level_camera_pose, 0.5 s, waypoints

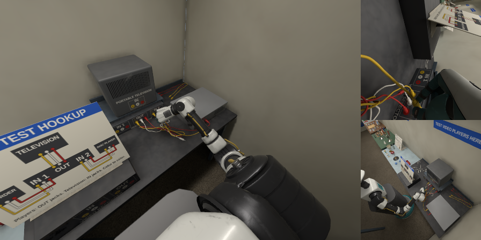R -120 536 514, -44 71 55, -78 0 -63, 0, tips 14 36 124, 17 57 126, 7 45 63, -10 42 56, -21 41 51. Base. Head -38 45. Camera 668, 1 73 69, 100 -1 0
R470634378456571555422500437000t500500500i500500500m500500500r500500500l500500500 B500500500 E500500

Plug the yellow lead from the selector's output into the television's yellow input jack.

R437627387454570556423500437000t502515495i502485494r500499500l501500500
